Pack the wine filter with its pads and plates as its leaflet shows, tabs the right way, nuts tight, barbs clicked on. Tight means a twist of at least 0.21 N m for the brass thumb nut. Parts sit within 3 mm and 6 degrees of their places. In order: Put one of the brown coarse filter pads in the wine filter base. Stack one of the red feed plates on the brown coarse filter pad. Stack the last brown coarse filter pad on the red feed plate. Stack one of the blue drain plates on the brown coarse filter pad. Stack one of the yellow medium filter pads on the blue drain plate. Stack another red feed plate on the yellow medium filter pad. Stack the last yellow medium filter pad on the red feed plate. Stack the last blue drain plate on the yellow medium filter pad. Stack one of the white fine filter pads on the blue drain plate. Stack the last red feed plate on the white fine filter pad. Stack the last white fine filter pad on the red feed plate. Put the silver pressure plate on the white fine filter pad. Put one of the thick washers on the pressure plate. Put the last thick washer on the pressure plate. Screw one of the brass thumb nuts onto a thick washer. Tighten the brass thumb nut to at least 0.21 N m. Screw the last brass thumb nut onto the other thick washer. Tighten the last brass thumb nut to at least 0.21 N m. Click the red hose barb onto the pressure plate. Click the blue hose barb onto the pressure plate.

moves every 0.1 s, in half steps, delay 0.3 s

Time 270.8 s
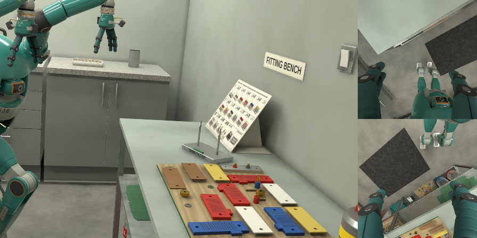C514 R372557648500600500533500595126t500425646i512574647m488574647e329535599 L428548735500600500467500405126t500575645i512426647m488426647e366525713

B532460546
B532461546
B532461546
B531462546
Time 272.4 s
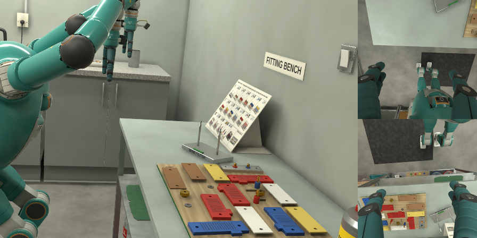C514 R449557627500600500480500598126t500425646i512574647m488574647e437535562 L453548730500600500520500402126t500575645i512426647m488426647e411525680

B520474531
B519475529
B518477527
B517478525
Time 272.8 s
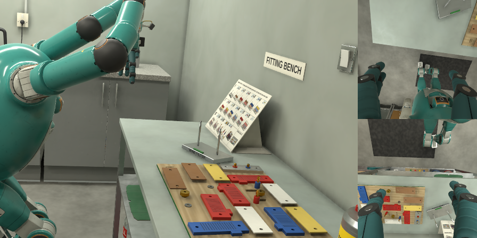C514 R465557627500600500470500595126t500425646i512574647m488574647e459535562 L459548730500600500530500405126t500575645i512426647m488426647e421525676

B516479524
B515481522
B514483520
B512485518
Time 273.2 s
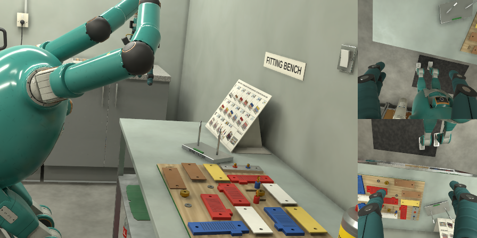C514 R478557629500600500462500593126t500425646i512574647m488574647e477535563 L463548731500600500538500407126t500575645i512426647m488426647e430525674

B510486516
B509488514
B508489512
B507491510
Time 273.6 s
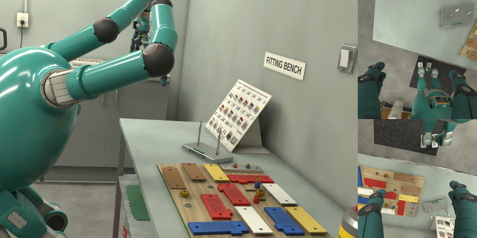C514 R487557631500600500457500590126t500425646i512574647m488574647e490535566 L466548732500600500543500410126t500575645i512426647m488426647e436525673

B505493508
B504495506
B502497504
hold
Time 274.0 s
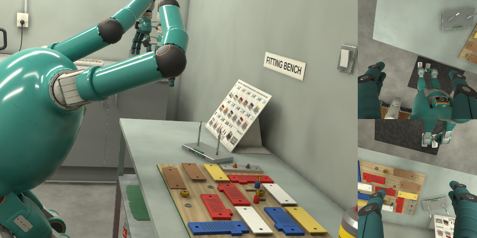C514 R493557632500600500453500589126t500425646i512574647m488574647e498535567 L468548733500600500547500411126t500575645i512426647m488426647e440525672

hold
hold
hold
hold
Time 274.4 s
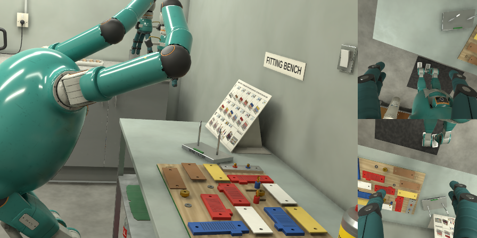C514 R495557633500600500452500588126t500425646i512574647m488574647e501535568 L468548733500600500548500412126t500575645i512426647m488426647e442525672

B504500503
B514502511
B526504520
B531504523
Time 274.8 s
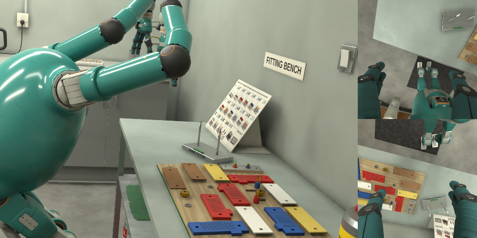C514 R494557633500600500452500588126t500425646i512574647m488574647e501535568 L468548733500600500548500412126t500575645i512426647m488426647e442525672

B524503517
hold
hold
hold
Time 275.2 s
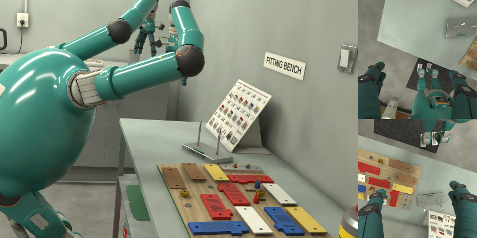C514 R504558646500600500447500585126t500425646i512574647m488574647e511535579 L472549744500600500552500415126t500575645i512426647m488426647e447525680

hold
hold
hold
hold
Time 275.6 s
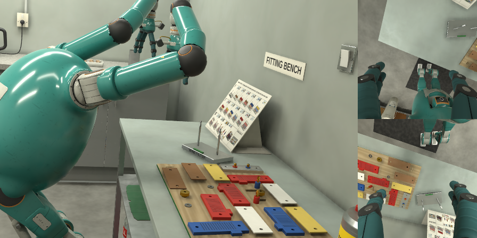C514 R503557646500600500447500585126t500425646i512574647m488574647e514534582 L470548744500600500553500415126t500575645i512426647m488426647e449525683

hold
hold
L500502504502498501500
L497502507504494501500
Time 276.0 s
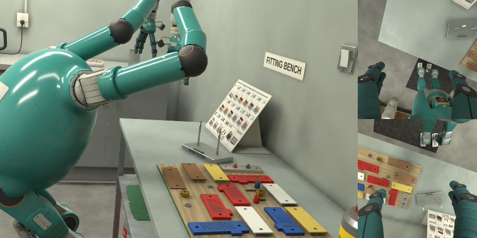C514 R503557646500600500447500585126t500425646i512574647m488574647e514535582 L471548745500600500553500415126t500575645i512426647m488426647e449525683

L496502511503492503500
L494500517505488504500
L492500521509484505500
L491502524510482506500
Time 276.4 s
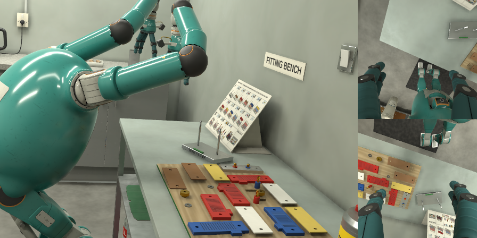C514 R504557647500600500447500585126t500425646i512574647m488574647e514535582 L471549746499600501555502417126t500575645i512426647m488426647e449525683

L489502528512480507500
L487500534514476508500e514520514
L484500535516474508500
L481500538520472510500
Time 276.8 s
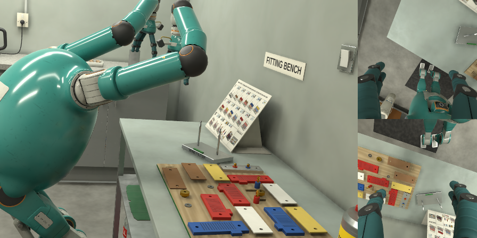C514 R504557647500600500447500585126t500425646i512574647m488574647e514535582 L469549751494600507564509424126t500575645i512426647m488426647e450527684

L480498540522468511500
L478496541524466509500e519530518
L477494543528464511500
L475492542530462512500
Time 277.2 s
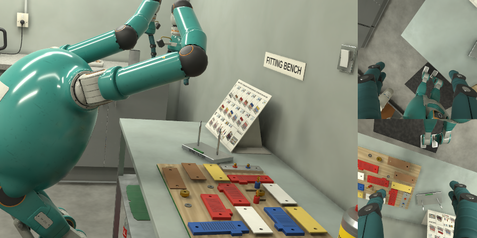C514 R504557647500600500447500585126t500425646i512574647m488574647e514535582 L465549759485597518577523441126t500575645i512426647m488426647e453530687

L473488543534462513500e517538522
L471484542538460513500
L474480539542460512500
L474476535544460513500e515546523
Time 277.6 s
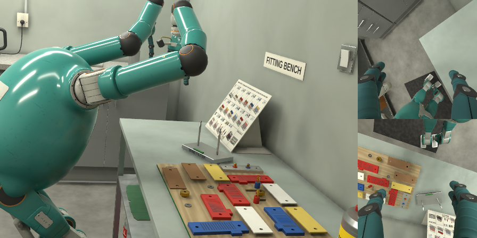C514 R504557647500600500447500585126t500425646i512574647m488574647e514534582 L459547768471590532587539471126t500575645i512426647m488426647e457537691

L474472533549460512500
L478468530553462512500
L482458523557464513500e510554523
L488460515561468515500
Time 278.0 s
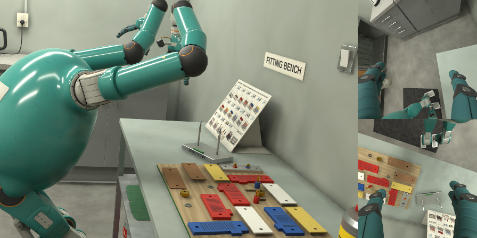C514 R504558647500600500447500585126t500425646i512574647m488574647e514535582 L453542777451574546586550512126t500575645i512426647m488426647e460545696

L496458509565470514500
L504456500570474514500e505568526
L512448492574478514500
L520448482577484512500
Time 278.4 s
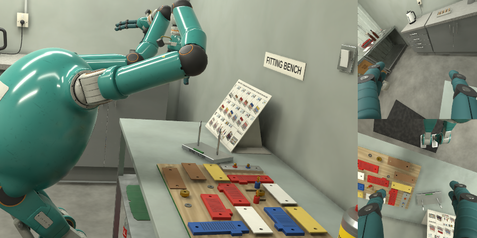C514 R504557647500600500447500585126t500425646i512574647m488574647e514534582 L449532781432545557573542554126t500575645i512426647m488426647e462557701

L529448470579488511500
L535448460584492509500
L540450451585498507500
L543454444586502505500
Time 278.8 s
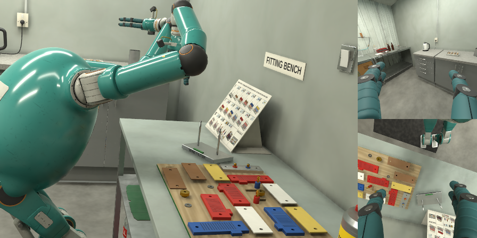C514 R504557647500600500447500585126t500425646i512574647m488574647e514534581 L452520779420505560560510579126t500575645i512426647m488426647e463570706

L543458437587506502500
L545462434587512502500
L546468430587516502500
L549478424588518504500
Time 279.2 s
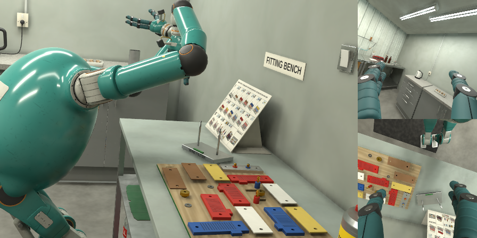C514 R504557647500600500447500585126t500425646i512574647m488574647e514534581 L461509767420465549560463571126t500575645i512426647m488426647e462581711

L551488423588522506500
L553500424588526511500
L556510423589530515500
L559526424586534521500
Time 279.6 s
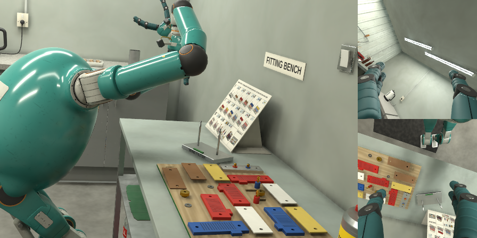C514 R504557647500600500447500585126t500425646i512574647m488574647e514534581 L471502751427438527568431526126t500575645i512426647m488426647e460586719

L560540427588536528500
L564554428590536535500
L562566429593534542500
L549572433592522544500e469502576
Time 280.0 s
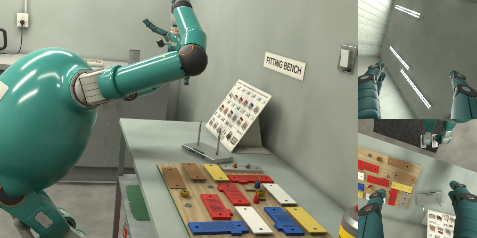C514 R504557647500600500447500585126t500425646i512574647m488574647e514534581 L484505733439421497575444465126t500575645i512426647m488426647e457589728

L527562442587502536500
L500540455573480516500e455468594
L474514462560462489500e450450596
L455500466548454465500e446440591
